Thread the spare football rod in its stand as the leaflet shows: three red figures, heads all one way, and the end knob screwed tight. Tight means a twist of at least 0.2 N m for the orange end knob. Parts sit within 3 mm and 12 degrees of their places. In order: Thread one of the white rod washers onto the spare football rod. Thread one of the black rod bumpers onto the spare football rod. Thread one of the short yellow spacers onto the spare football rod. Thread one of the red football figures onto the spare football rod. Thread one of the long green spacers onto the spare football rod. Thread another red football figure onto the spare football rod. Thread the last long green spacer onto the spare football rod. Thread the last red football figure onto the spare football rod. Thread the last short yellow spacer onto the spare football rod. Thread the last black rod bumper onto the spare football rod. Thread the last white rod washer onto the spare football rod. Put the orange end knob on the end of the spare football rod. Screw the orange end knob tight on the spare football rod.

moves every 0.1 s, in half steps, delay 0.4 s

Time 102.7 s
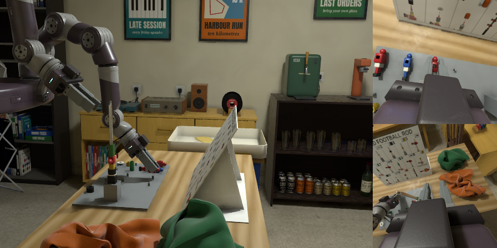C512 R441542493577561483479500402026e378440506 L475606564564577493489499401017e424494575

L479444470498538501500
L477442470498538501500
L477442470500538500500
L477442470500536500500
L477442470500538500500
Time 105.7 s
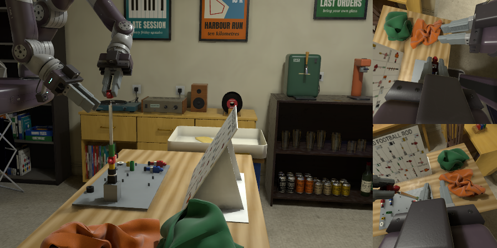C512 R441542493577561483479500402026e378440506 L447536516493577436401500511017e405447580

L497504503
L500508503
L500510503
L498510504
L497510503
L498510501
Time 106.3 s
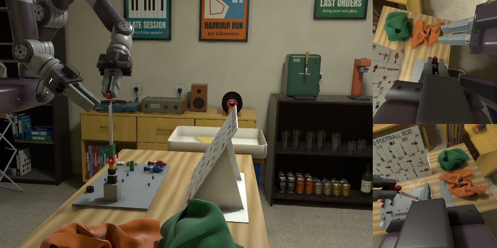C512 R441542493577561483479500402026e378440506 L446536515494577436401500511017e405447579

L498510501
L498510501
L497508503
L497504503
hold
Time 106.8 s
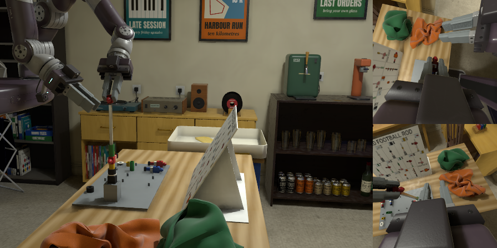C512 R441542493577561483479500402026e378440506 L447540515493577436401500511017e406449579

hold
L498512501
L498530501
L498552501
L498570501
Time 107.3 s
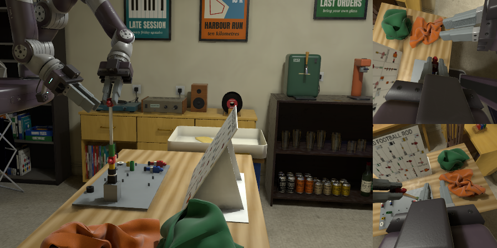C512 R441542493577561483479500402026e378440506 L447542516494577436401500511017e407450578

L498578501
L498576501
L498564504
L498548504
L497530503
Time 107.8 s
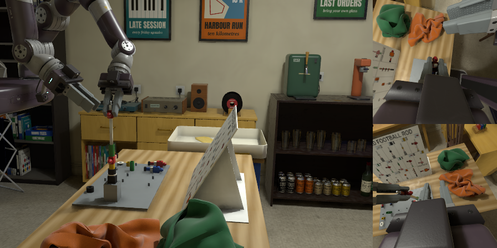C512 R441542493577561483479500402026e378440506 L447553515493577436401500511017e412456576

L498516501
L498508501
L498502501500500500516
L497500503
hold
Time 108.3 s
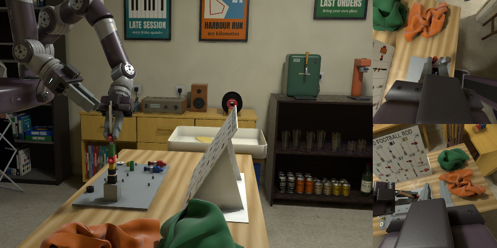C512 R441542493577561483479500402026e378440506 L447568515493576436401500511017e418466572

hold
hold
hold
L501494520
L504492541
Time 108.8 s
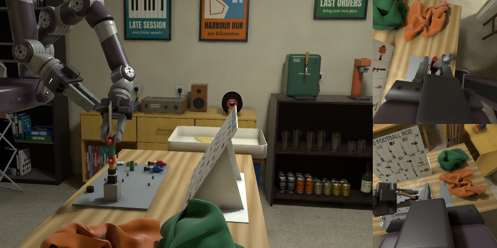C512 R441542493577561483479500402026e378440506 L447570515493577436401500511033e418467572

L505498567
L506508590500498500500
L507526600500494500500
L507540597500492500500
L506550595502492499500
L505552594502492499500
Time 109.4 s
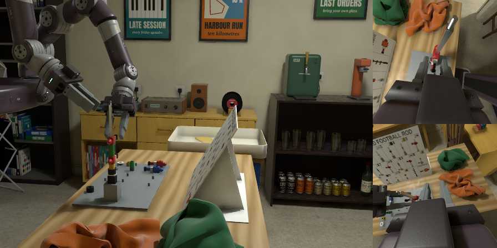C512 R441542493577561484479500402026e378440506 L448569526494576436401500510033e419466577

L505552594501492502500
L505552594501492502500
L505552594502492499500
L505552594502492499500
L505550591503492500500
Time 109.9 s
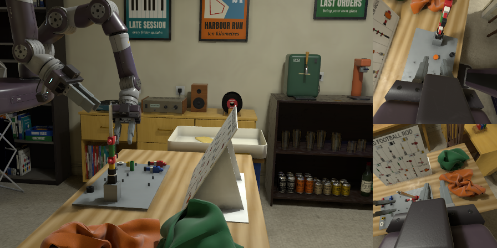C512 R441542493577561484479500402026e378440506 L450581552498576435400501503033e426471592

L505546585503492500500
L504536565502494499500
L503524543
L500512521
L499504508503498500500
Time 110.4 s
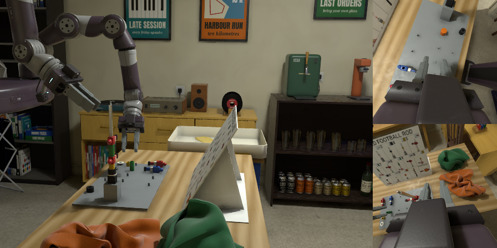C512 R441542493577561484479500402026e378440506 L451595577502576435400500496033e432483611

L500500503
L498498501
L497498500500500500500
hold
hold
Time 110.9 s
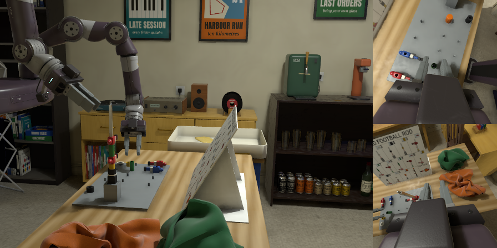C512 R441542493577561483479500402026e378440506 L452600585504577436400500494033e432489620

hold
L499498498
hold
L499498498
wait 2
L496516495
L495534491
L496544493
L497548497
L497538500
